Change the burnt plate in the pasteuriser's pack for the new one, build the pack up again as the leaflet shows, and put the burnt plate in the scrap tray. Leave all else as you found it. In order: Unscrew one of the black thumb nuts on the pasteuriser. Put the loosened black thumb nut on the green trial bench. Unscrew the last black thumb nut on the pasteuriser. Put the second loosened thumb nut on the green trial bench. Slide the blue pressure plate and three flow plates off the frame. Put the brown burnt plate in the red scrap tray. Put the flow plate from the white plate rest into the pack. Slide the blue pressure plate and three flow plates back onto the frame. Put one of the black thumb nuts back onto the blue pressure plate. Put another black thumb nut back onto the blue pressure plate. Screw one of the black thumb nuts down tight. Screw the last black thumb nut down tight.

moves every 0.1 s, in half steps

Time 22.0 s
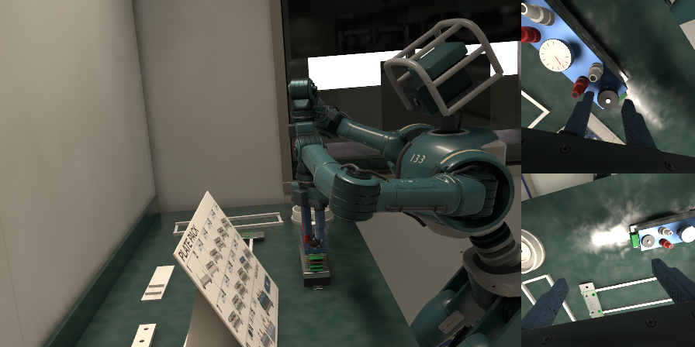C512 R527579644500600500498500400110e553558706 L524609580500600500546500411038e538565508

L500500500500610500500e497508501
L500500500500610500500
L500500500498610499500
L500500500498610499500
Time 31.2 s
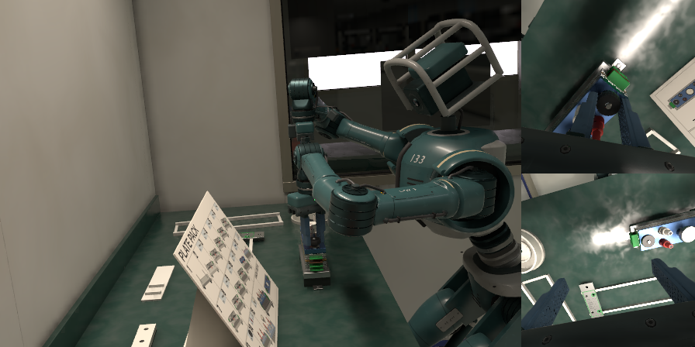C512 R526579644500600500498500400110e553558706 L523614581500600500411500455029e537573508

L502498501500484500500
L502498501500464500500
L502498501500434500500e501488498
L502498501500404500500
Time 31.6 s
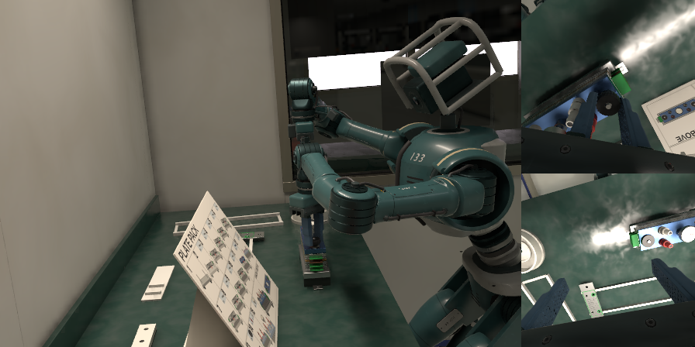C512 R526579644500600500498500400110e553557706 L523614581500600500434500425029e537572508

L502498501500392500500
L503498499500390500500
L502498501500390500500e503486497
L502498501500390500500
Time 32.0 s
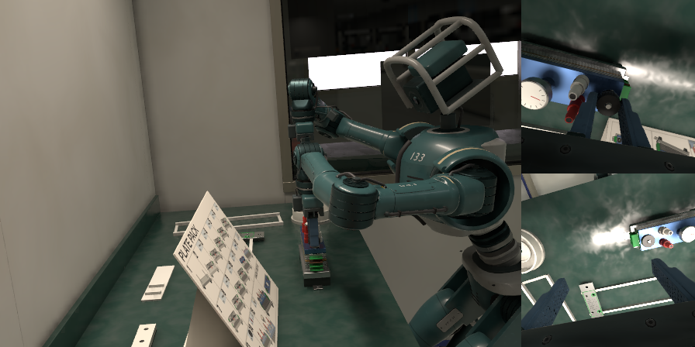C512 R526579644500600500498500400110e553557706 L523614580500600500511500401029e537569508

L502498501500390500500
L504498501500390500500
L503498503500388500500e503484499
L503498503500388500500
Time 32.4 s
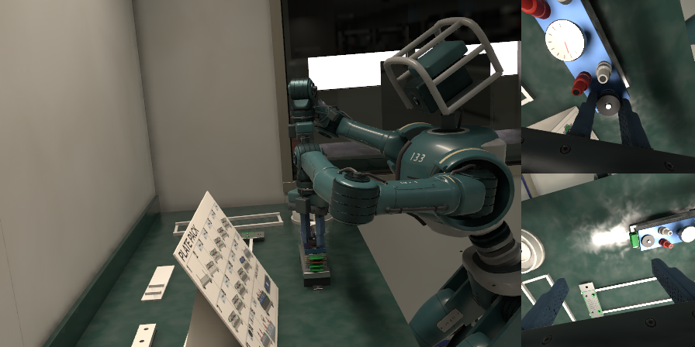C512 R526579644500600500498500400110e553558706 L524614580500600500581500442029e538567507

L503498503500390500500
L503498503500388500500
L501498503500390500500
L501498503500388500500e504482501
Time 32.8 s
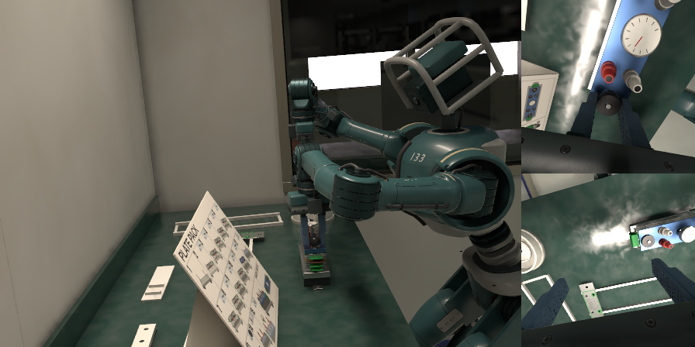C512 R527579644500600500498500400110e553558706 L524613580500600500599500511029e538565507

L501498504500388500500
L501498504500388500500
L499498504500388500500
L499498504500390500500
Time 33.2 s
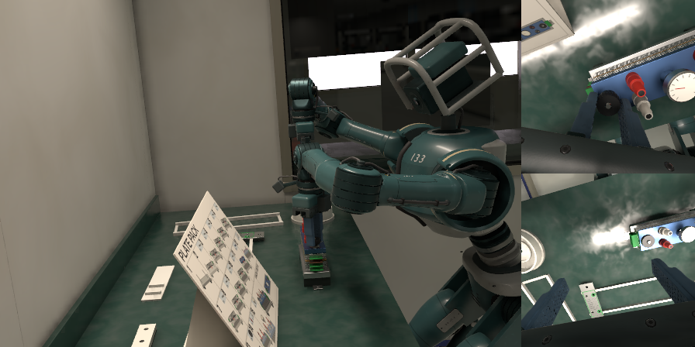C512 R527579644500600500498500400110e553558706 L524613581500600500549500587029e539562507

L499498502499390502500e504478501
L499498502499390502500
L499498502499388502500
L497498501500390500500
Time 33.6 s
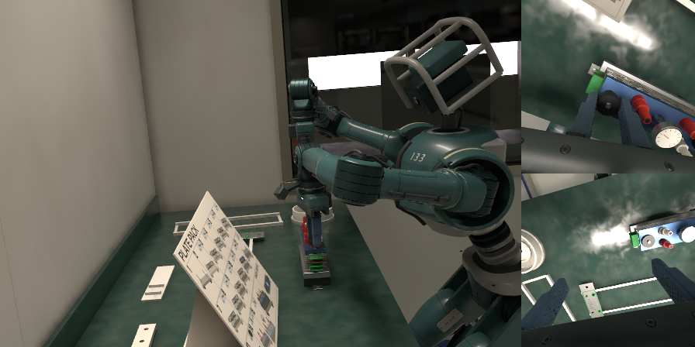C512 R527579644500600500498500400110e553558706 L524613581500600500468500595029e540558507

L498500499500390500500e506480502
L498500499499390502500
L498500499500390500500
L498500499500396500500
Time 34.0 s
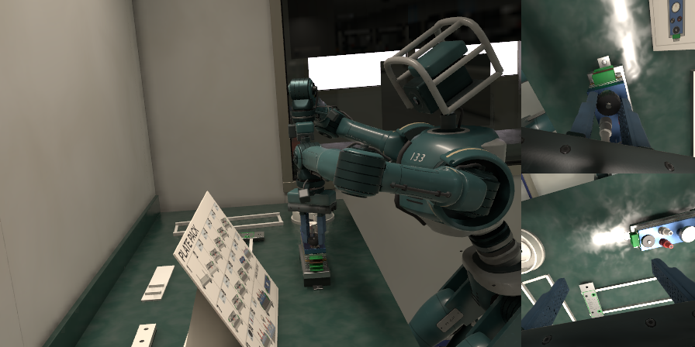C512 R527579644500600500498500400110e553558706 L524613581500600501409500540029e541554508

L501498498498422499500
L501496498498450499500
L501496498500476500500
hold
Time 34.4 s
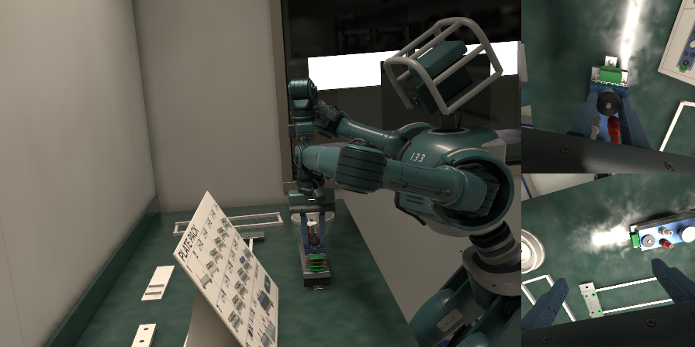C512 R526579644500600500498500400110e553558706 L523613581500600501400500509029e541553508

hold
L501496498498500499515
L501496498498500499509
L501496498
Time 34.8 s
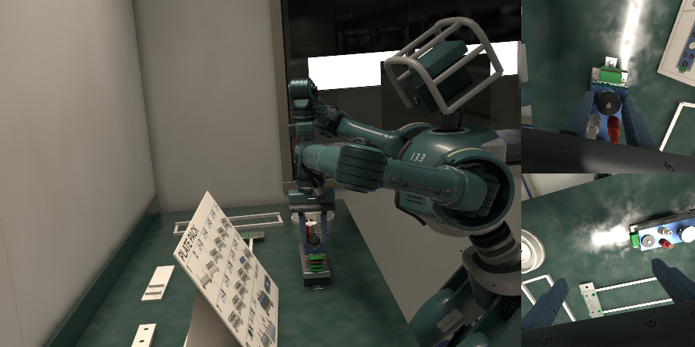C512 R527579644500600500498500400110e553557706 L524613581500600500400500508038e541552508

hold
L500498500500504500500
L500484500500516500500
L502472501500534500500
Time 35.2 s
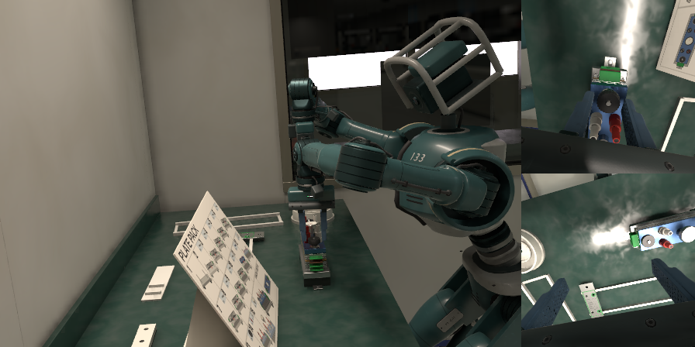C512 R527579644500600500498500400110e553558706 L524610581500600500402500517038e541552508

L502480501500566500500
L498494499500596500500e498508499
L497500501500606500500
L499500502500608500500
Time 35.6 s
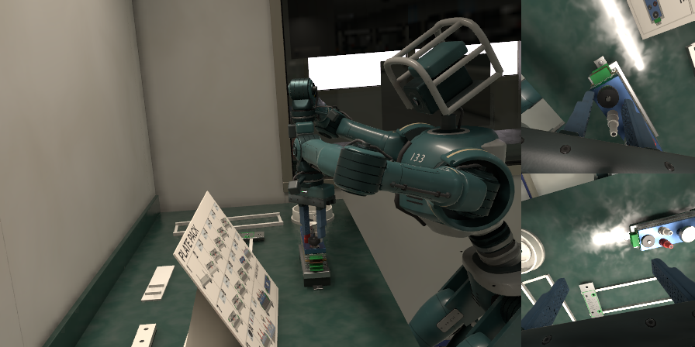C512 R527579644500600500498500400110e553558706 L524609581500600500437500578038e541553508

L499500502500610500500
L498500499500608500500
L500500500500610500500
L502500501500608500500
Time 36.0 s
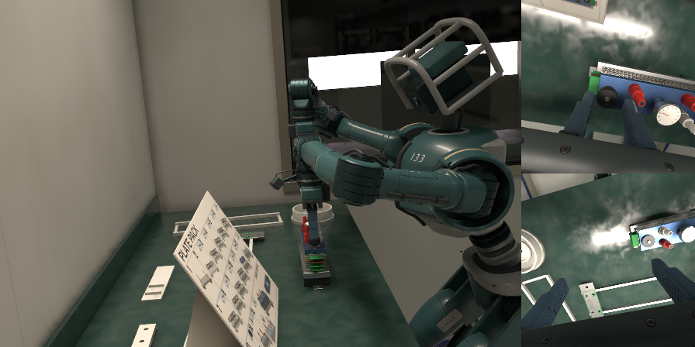C512 R527579644500600500498500400110e553558706 L524609581500600500515500599038e540558508

L503500499500610500500e498512499
L501502498500610500500
L499500497500608500500
L498500499500610500500
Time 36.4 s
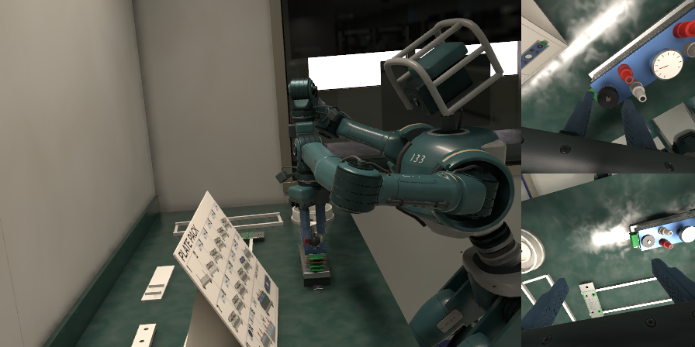C512 R527579644500600500498500400110e553558706 L524609581500600500584500554038e539561507

L500502500500610500500
L500502500500608500500e498510499
L500500500500608500500
L500498500500610500500
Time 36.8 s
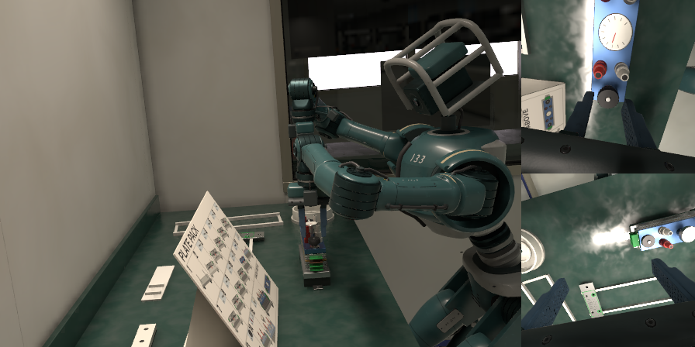C512 R527579644500600500498500400110e553558706 L524609580500600500599500484038e538564508

L500500500500608500500
L500500500500610500500
L500500500500610500500e497508501
L499500502500610500500
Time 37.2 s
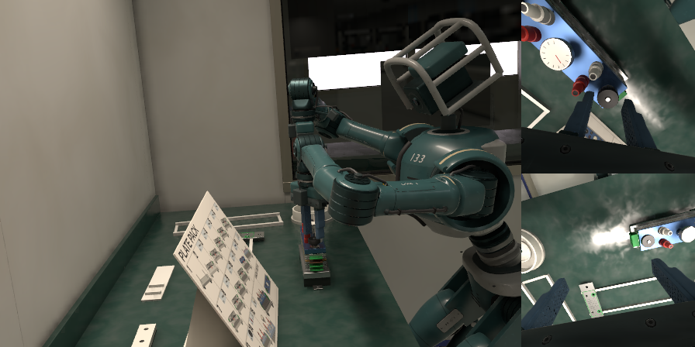C512 R527579644500600500498500400110e553558706 L524609580500600500555500416038e537568508

L499500502500610500500
L502500501498608499500
L501500498498608499500
L500500500500608500500e503488497
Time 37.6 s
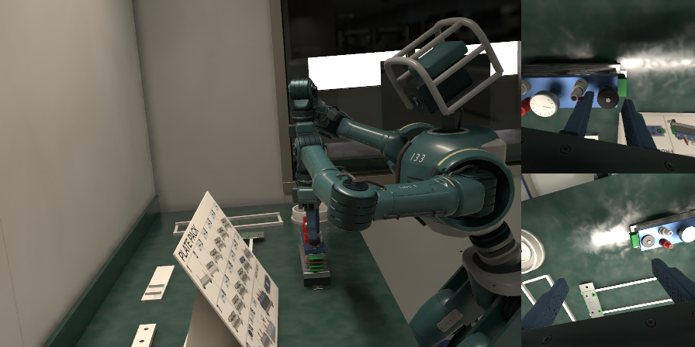C512 R527579644500600500498500400110e553558706 L524609580500600500465500406038e537570509

L500500500500608500500
L500500500500606500500e501496498
L502514501500580500500
L502526501500550500500
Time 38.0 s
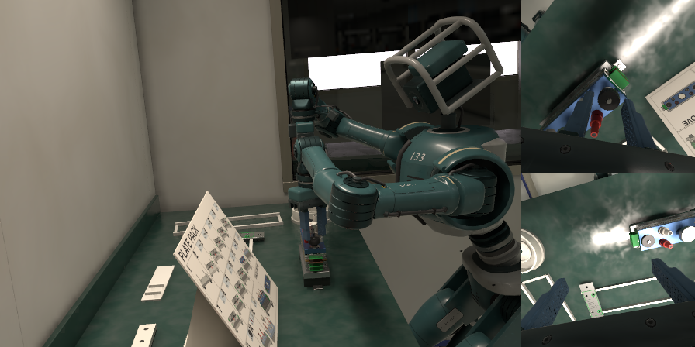C512 R527579644500600500498500400110e553557706 L524611581500600500414500450038e537569508

L502524501500522500500
L502512501500506500500
hold
hold
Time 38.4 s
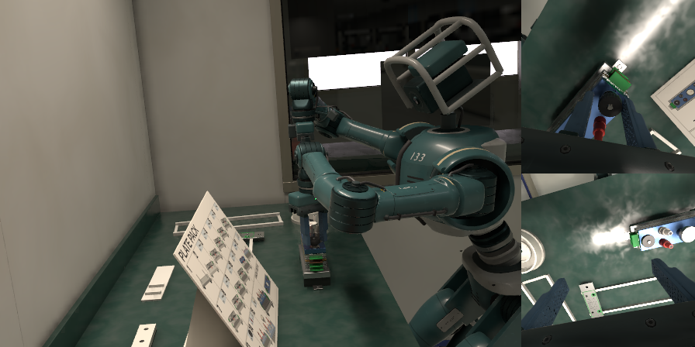C512 R527579644500600500498500400110e553557706 L524613581500600500411500455038e537571508

L500500500500498500462
hold
L500500500500500500500
hold
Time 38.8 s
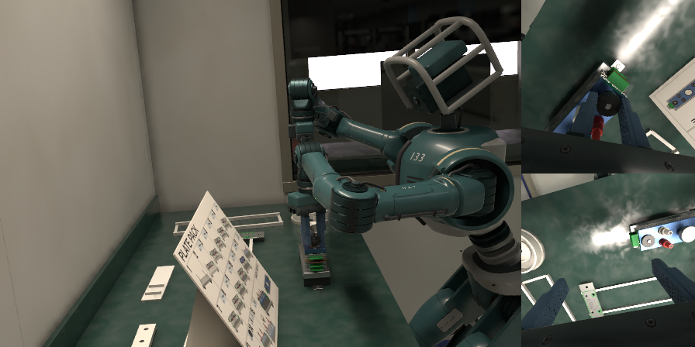C512 R526579644500600500498500400110e553557706 L523613581499600500411499454029e537571508

L504500501500498500500
L503498503500486500500
L501498503501466498500
L501498503501434498500
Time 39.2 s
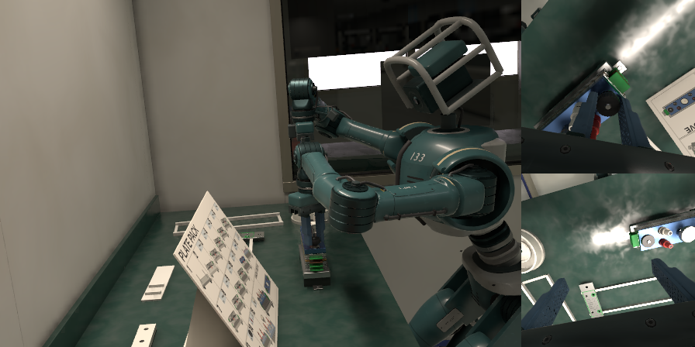C512 R527579644500600500498500400110e553557706 L523613580500600500422500438029e537571508

L501498503500404500500
L501498503500392500500
L501498503500390500500e503484499
L499498502502390501500
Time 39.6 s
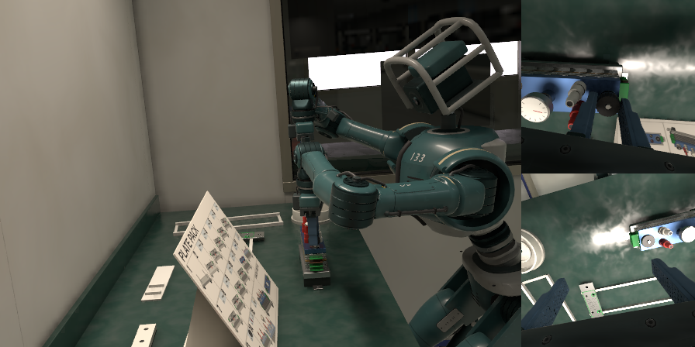C512 R527579644500600500498500400110e553558706 L524613580500600499491499400029e537569508

L499498502502390501500
L499498502500392500500
L499498502500390500500
L499500502502388501500e505484497
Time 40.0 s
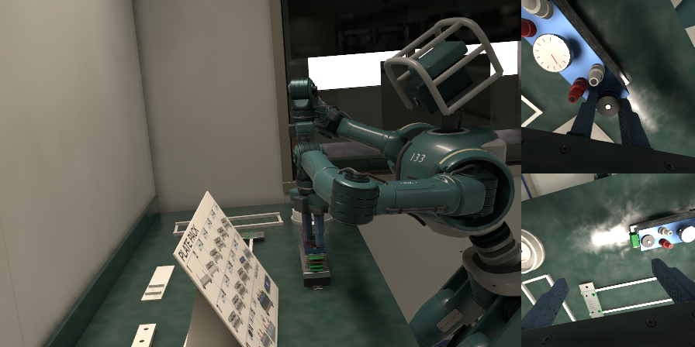C512 R527579644500600500498500400110e553558706 L524613580500600500560499420029e538567508

L499500502500390500500
L500500500500392500500
L500500500501390503500
L500500500500392500500
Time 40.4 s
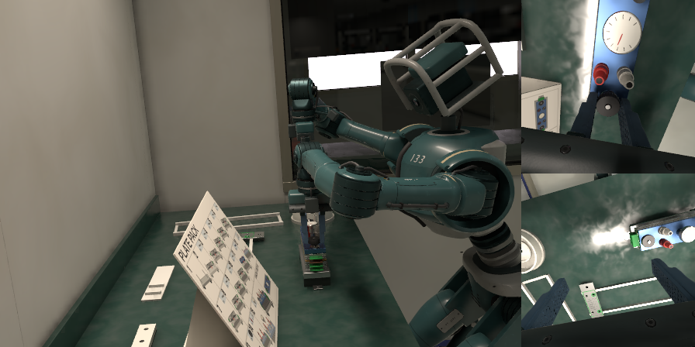C512 R527579644500600500498500400110e553558706 L524613581500600500600500501029e538564507

L500500500500390500500e502482501
L500500500500390500500
L500502500500390500500
L499502497500390500500
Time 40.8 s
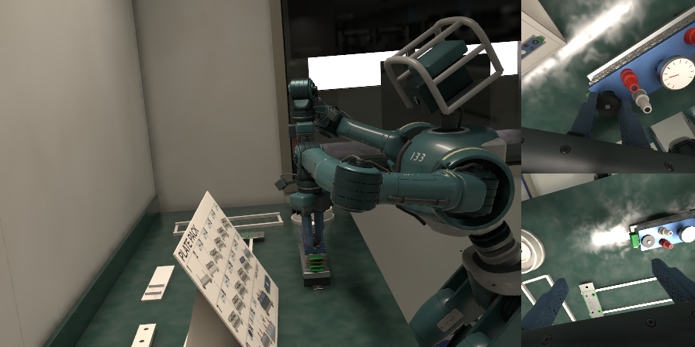C512 R527579644500600500498500400110e553557706 L524613581500600500566500575029e539561507

L499500497500392500500e506482500
L500500500500390500500
L500500500500390500500
L500500500500390500500
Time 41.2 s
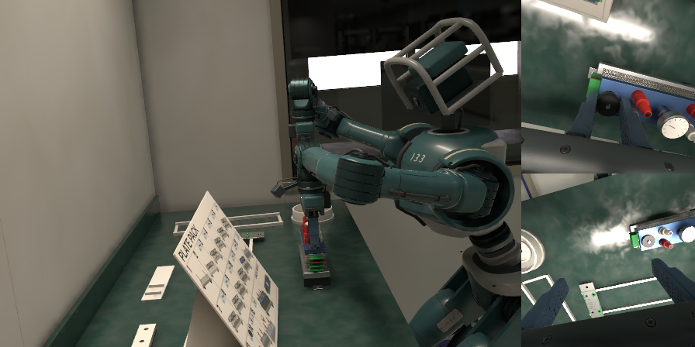C512 R527579644500600500498500400110e553558706 L524613581500600500488500599029e540558507

L500500500500392500500
L499500502500392500500e504478506
L499500502500390500500
L499500502500390500500
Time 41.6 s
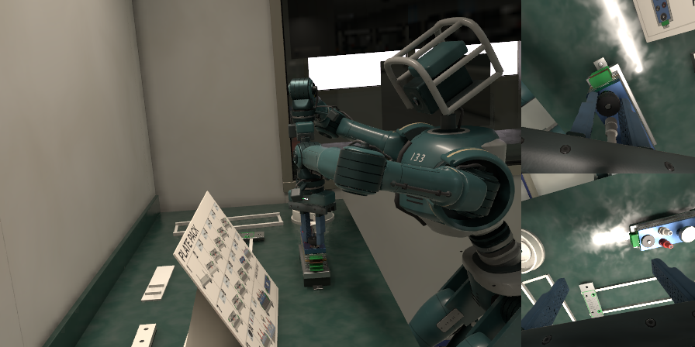C512 R527579644500600500498500400110e553558706 L523613581500600500418500558029e541553508

L499498502500396500500
L501496503500420500500
L501494503500450500500
L501494503500478500500
